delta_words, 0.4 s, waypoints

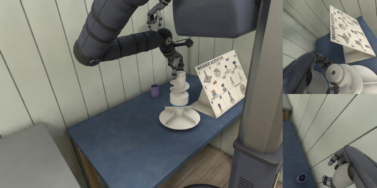R 67 124 1122, 0 100 0, -97 0 25, 16, tips 15 25 124, 15 69 125, 6 43 74, -10 40 66, -22 39 60. L 143 317 825, 1 100 0, -51 1 -86, 45, tips 16 -15 124, 24 -80 126, 5 -71 125, -10 -43 55, -22 -41 51. Base. Camera 587, -5 44 90, 99 11 0

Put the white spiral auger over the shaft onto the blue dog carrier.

R right 0 open 1t500500500i500500500m500500500r500500499l500500500 L right 6 down 2 near 3 ccw 7 open 23t500511500i499486499m500482500r500502506l500501504 B500500500
